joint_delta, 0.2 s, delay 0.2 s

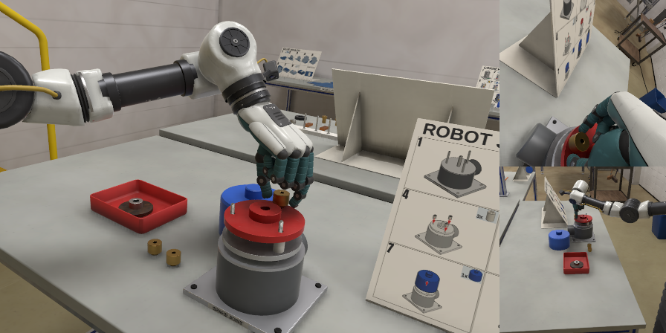R joints 67 29 34 -20 -83 61, 566 -622 150, 0 0 -100, 7 -100 0, 17, tips 15 24 124, 15 70 126, 6 43 73, -10 40 63, -22 39 56. Torso joints 337. Base. Camera 80 -902 387, 77 54 -33, 60 -80 8

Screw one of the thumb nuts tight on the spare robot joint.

R364580731758533184501t500499501i500500500m500501501r500500503l501500504 B500500500
